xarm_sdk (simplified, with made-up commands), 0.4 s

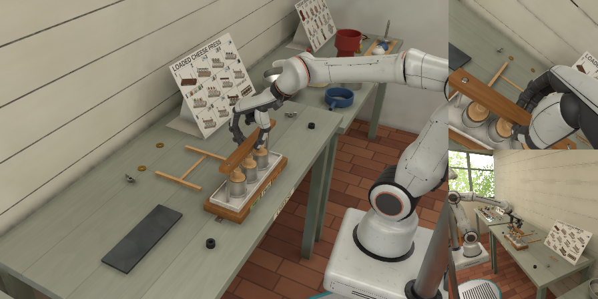R 500 -52 1013, 0 0 -100, 100 -9 0, 28, tips 21 43 176, 33 92 177, 9 92 177, -14 61 79, -31 59 72. Camera 95 1032 1772, 34 -75 -56, -91 -41 0
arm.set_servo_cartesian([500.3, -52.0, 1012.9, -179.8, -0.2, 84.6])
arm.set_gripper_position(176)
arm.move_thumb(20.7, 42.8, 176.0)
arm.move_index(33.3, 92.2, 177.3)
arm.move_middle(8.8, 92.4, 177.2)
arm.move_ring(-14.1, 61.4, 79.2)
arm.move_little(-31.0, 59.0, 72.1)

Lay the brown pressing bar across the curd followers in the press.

arm.set_servo_cartesian([500.5, -52.6, 1003.8, -179.8, -0.2, 84.6])
arm.set_gripper_position(84)
arm.move_thumb(22.3, 67.0, 168.9)
arm.move_index(31.8, 80.6, 173.8)
arm.move_middle(8.2, 80.3, 172.6)
arm.move_ring(-14.3, 61.9, 78.7)
arm.move_little(-30.4, 58.9, 72.2)
